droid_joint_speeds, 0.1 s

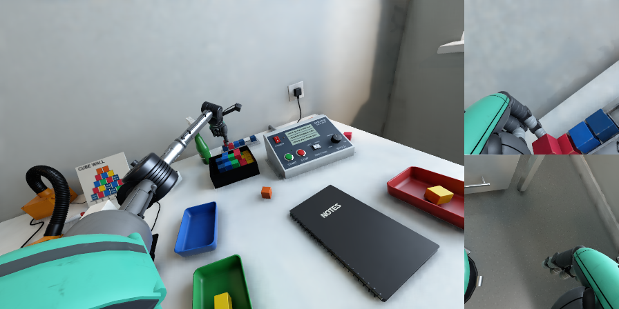R joints 51 109 -111 140 -17 -32 97, 168 -341 517, -33 0 -94, 94 0 -33, 96, tips 15 -12 123, 21 106 124, 4 106 125, -13 107 122, -28 104 102. L joints 94 63 -54 52 44 -69 42, 650 673 801, 4 6 -100, -57 -82 -7, 12, tips 15 -28 124, 15 -66 125, 7 -45 62, -10 -43 56, -22 -42 51. Torso joints 79. Base. Head 48 15. Camera 232 69 1119, 51 72 -48, 69 -67 -28

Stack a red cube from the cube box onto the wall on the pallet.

[0.00, 0.00, -0.01, -0.01, -0.01, 0.01, 0.01, 0.00, 0.000, 0.000, 0.000, 0.000, 0.000, 0.000, 0.000, 0.000, 0.000, 0.000, 0.000, 0.000, 0.000, 0.000, 0.000, 0.00, 0.01, 0.00, 0.02, 0.00, -0.01, 0.01, 0.84, -0.001, 0.021, 0.000, -0.002, -0.023, 0.001, 0.000, 0.000, 0.000, 0.000, 0.000, 0.000, 0.000, 0.000, 0.000, 0.000, 0.000, 0.000, 0.00, 0.00, 0.00]
